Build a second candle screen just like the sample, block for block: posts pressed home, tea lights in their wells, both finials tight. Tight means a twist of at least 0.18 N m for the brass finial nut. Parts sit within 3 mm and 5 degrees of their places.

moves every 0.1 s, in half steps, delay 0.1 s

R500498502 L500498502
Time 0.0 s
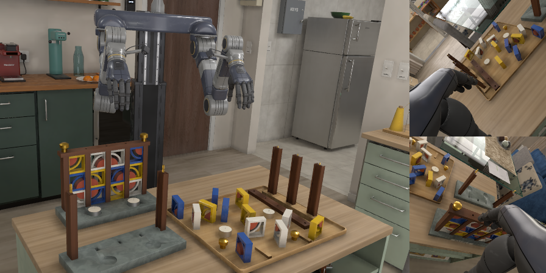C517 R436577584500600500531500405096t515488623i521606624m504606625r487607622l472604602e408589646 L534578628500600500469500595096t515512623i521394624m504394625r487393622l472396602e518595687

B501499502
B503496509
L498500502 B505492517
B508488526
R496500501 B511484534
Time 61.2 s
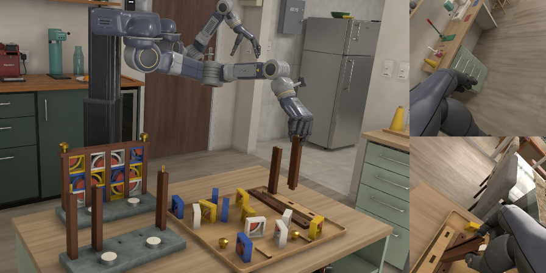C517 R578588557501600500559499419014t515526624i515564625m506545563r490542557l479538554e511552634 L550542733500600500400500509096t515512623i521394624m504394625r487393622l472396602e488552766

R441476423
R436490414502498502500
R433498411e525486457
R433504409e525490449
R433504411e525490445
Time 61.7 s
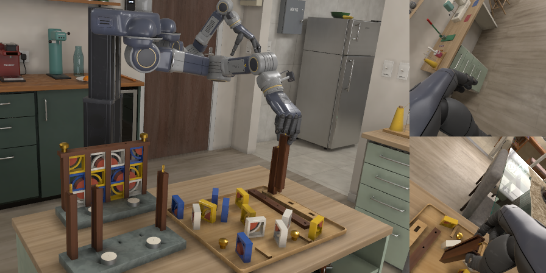C517 R562586533500600501560501420014t515526624i515564625m506545563r490542557l479538554e517547623 L550542733500600500400500509096t515512623i521394624m504394625r487393622l472396602e488552766

R431504413e523490439
R428502417500498500500e521492435
R423504421e518492430
R419506425
R412504431
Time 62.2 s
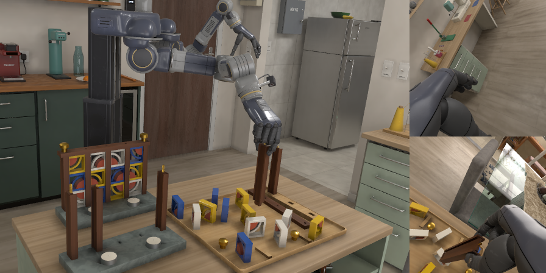C517 R542587511500600501560501420014t515526624i515564625m506545563r490542557l479538554e523545605 L550542733500600500400500509096t515512623i521394624m504394625r487393622l472396602e488552766

R409504435500498500500
R405504444e503490428
R402504451
R397502458
R394502464500498500500
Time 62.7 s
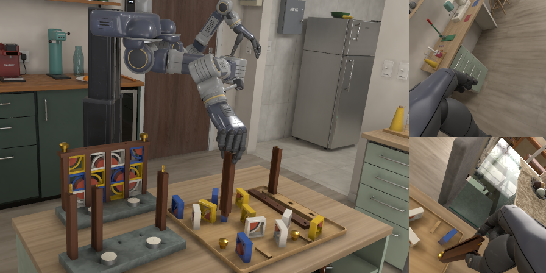C517 R516588495500600501561501421014t515526624i515564625m506545563r490542557l479538554e524544584 L550542733500600500400500509096t515512623i521394624m504394625r487393622l472396602e488552766

R393502471e484494424
R392504475e478492421
R391504481e474498423
R390504487500498502500e468502423
R390502489e459498418
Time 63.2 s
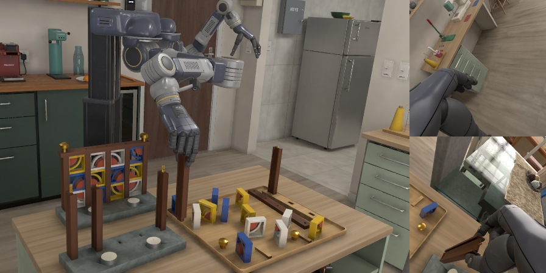C517 R489589489500600501562501422014t515526624i515564625m506545563r490542557l479538554e519543566 L550542733500600500400500509096t515512623i521394624m504394625r487393622l472396602e488552766

R390504487e453500419
R390502487502500500500e445500419
R394506489e439502424
R413522489e447510441
R438538493500498500500e458520461
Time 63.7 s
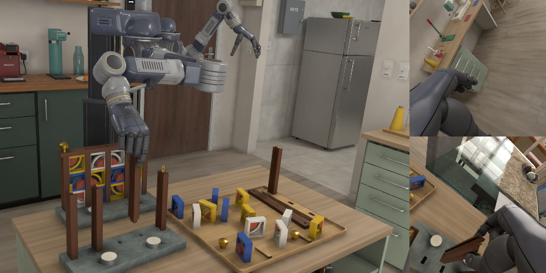C517 R460591485499600502563502422014t515526624i515564625m506545563r490542557l479538554e505543544 L550542733500600500400500509096t515512623i521394624m504394625r487393622l472396602e487552766

R467546498e476526482
R490544500e493520497
R498526500
hold
hold
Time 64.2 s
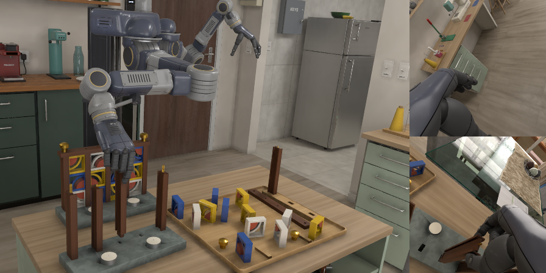C517 R454601484499600502563502423014t515526624i515564625m506545563r490542557l479538554e499548538 L550542732500600500400500509096t515512623i521394624m504394625r487393622l472396602e488552766

hold
hold
hold
R500500502
hold
hold
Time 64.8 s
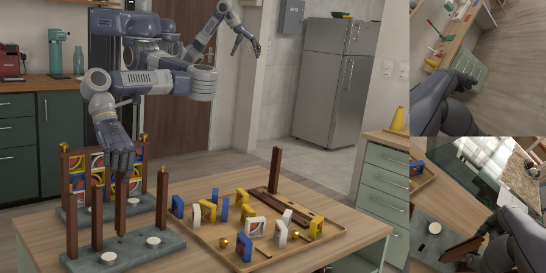C517 R454601485499600502563502423014t515526624i515564625m506545563r490542557l479538554e500548539 L550542732500600500400500509096t515512623i521394624m504394625r487393622l472396602e488552766

hold
R496502503
R496506503498500500500
R496508503
R496510503
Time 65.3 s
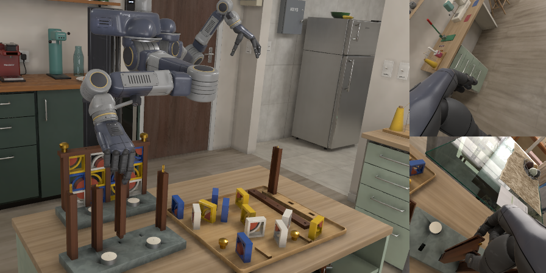C517 R454602485499600501563501423014t515526624i515564625m506545563r490542557l479538554e500549539 L550542733500600500400500509096t515512623i521394624m504394625r487393622l472396602e488552766

R496510503
R496510501
R498510500
R498510500
R498510500
